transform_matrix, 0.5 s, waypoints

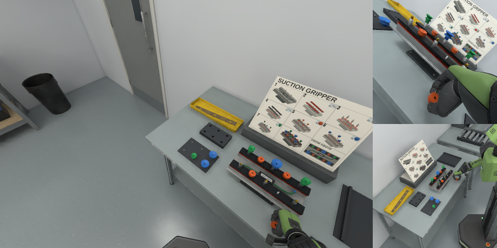R 287 -309 895, 0 0 -100, 95 -32 0, 20, tips 15 28 124, 23 63 125, 6 64 125, -10 41 58. Base. Camera 127 13 1598, 66 11 -74, 17 -99 0
matrix: 0.319 0.948 -0.001 0.287 0.948 -0.319 -0.003 -0.309 -0.003 0.000 -1.000 0.895; gripper: 0.020; thumb: 0.015 0.028 0.124; index: 0.023 0.063 0.125; middle: 0.006 0.064 0.125; ring: -0.010 0.041 0.058
base: 0.000 0.000 0.000

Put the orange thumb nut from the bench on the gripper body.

matrix: 0.582 0.813 0.002 0.328 0.813 -0.582 -0.009 -0.312 -0.006 0.007 -1.000 0.965; gripper: 0.005; thumb: 0.016 0.042 0.120; index: 0.023 0.057 0.123; middle: 0.005 0.056 0.122; ring: -0.010 0.042 0.056
